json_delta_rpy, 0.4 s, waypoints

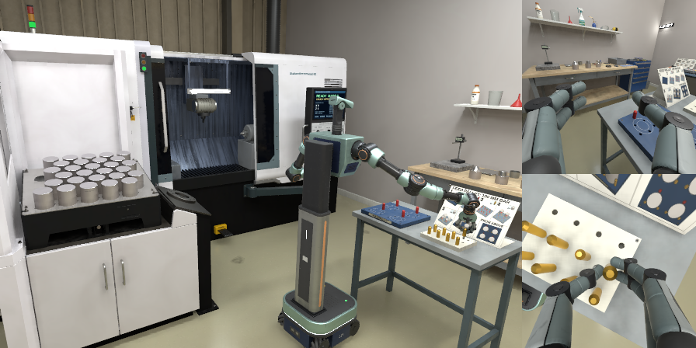R 447 -694 109, 40 18 -90, 41 -91 0, 11, tips 0 -16 145, 12 10 146, -12 16 147. L 558 201 328, 80 -60 0, -60 -80 -1, 66, tips 0 42 145, 12 -41 147, -12 -41 147. Base. Camera -1685 -1493 926, 59 77 -25, 80 -60 2

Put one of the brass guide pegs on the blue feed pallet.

{"right": {"position": {"x": 35.2, "y": 70.0, "z": 46.6}, "rotation": {"roll": 1.2, "pitch": 3.1, "yaw": 2.6}, "grip": 0.00, "thumb": {"thumb_x": 0.0, "thumb_y": 7.0, "thumb_z": -3.0}, "index": {"index_x": 0.0, "index_y": -5.5, "index_z": -2.0}, "middle": {"middle_x": 0.0, "middle_y": -7.6, "middle_z": -3.1}}, "left": {"position": {"x": -0.1, "y": 0.5, "z": -0.2}, "grip": 0.53, "thumb": {"thumb_x": 0.0, "thumb_y": 0.7, "thumb_z": -0.2}, "index": {"index_x": 0.0, "index_y": -0.9, "index_z": -0.1}, "middle": {"middle_x": 0.0, "middle_y": -0.5, "middle_z": 0.0}}, "base": {"forward": -0.1, "left": -0.1, "turn_left": 0.0}}
